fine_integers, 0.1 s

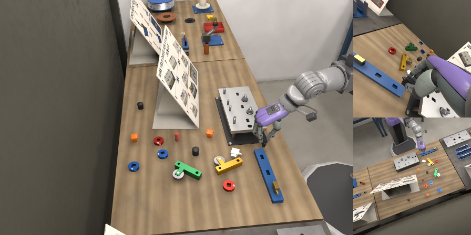R 660 67 103, 0 0 -100, 99 -12 0, 9, tips 16 35 122, 24 61 122, 7 58 124, -8 29 64, -17 31 56. Base. Camera 1060 698 834, -12 -74 -67, -98 20 -5
65955,6660,10271,23526,20808,6,921,1587,3496,12171,2355,6053,12222,685,5781,12375,-763,2883,6405,-1713,3094,5649,0,0,0

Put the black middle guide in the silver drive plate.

66027,5163,12295,23433,20909,-10,0,1619,4380,11934,2313,5844,12146,604,5050,11990,-786,2858,6352,-1648,3056,5775,-7,0,0
